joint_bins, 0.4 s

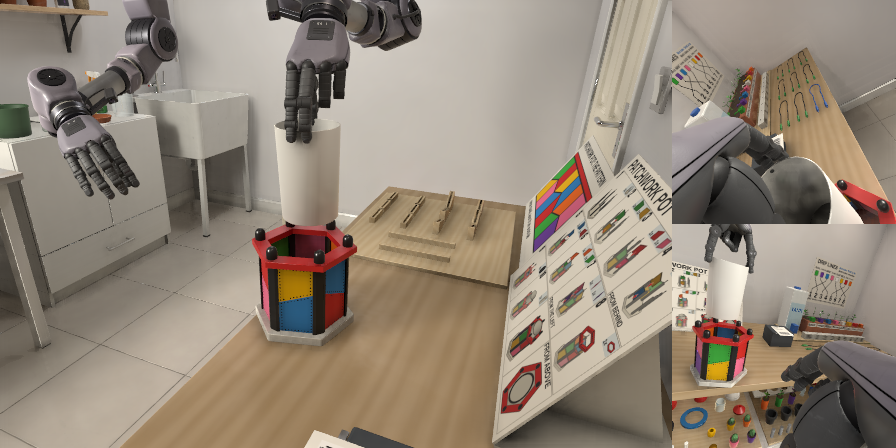R joints -7 -5 76 -124 63 111, 349 12 182, -16 43 -89, 63 73 24, 96, tips 15 -12 123, 26 105 124, 5 106 125, -16 106 122, -40 102 103. L joints -26 24 130 2 -69 33, 343 363 314, 0 0 -100, -96 -28 0, 86, tips 15 4 124, 25 -98 127, 5 -96 125, -12 -43 56, -28 -40 50. Torso joints 732. Base. Camera 891 637 426, -85 -35 -39, -39 92 2

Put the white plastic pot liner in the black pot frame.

128 128 128 128 128 128 255 128 128 128 128 128 128 128 128 128 128 128 128 128 128 128 131 122 122 127 131 123 191 127 128 128 128 128 128 128 128 128 128 128 128 128 128 128 128 128 128 128
